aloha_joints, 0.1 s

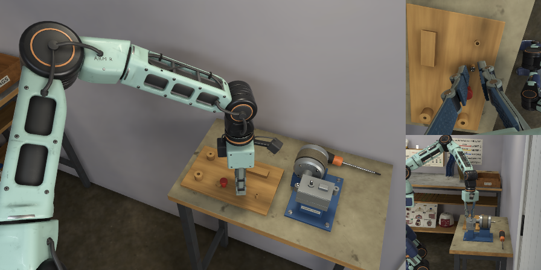R joints -9 56 -61 103 58 58 7, 443 -275 37, 0 -1 -100, -99 -13 0, 20. Torso joints 330. Base. Camera -95 -310 773, 69 15 -71, 14 -99 -8
[-0.161, 0.972, -1.062, 1.804, 1.009, 1.008, 0.119, 0.14, 0.330, 0.000, 0.000, 0.000]

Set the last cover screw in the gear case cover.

[-0.159, 0.975, -1.057, 1.804, 1.015, 1.002, 0.117, 0.14, 0.330, 0.000, 0.000, 0.000]
